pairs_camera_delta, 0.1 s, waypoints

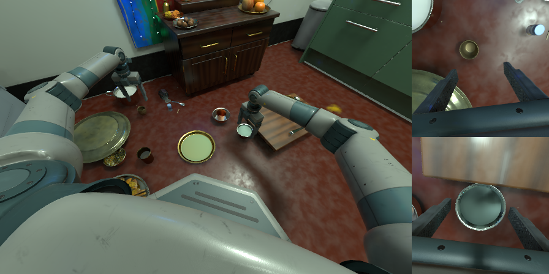R 240 -48 834, 1 56 83, 46 74 -50, 115. L -426 -239 858, 0 56 83, 100 -5 3, 92. Camera 743, 0 -56 -83

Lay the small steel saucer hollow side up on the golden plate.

R: position x=+0 y=+4 z=+4 rotation rx=+0.1 ry=-0.8 rz=-0.2 | L: position x=-1 y=+1 z=+0
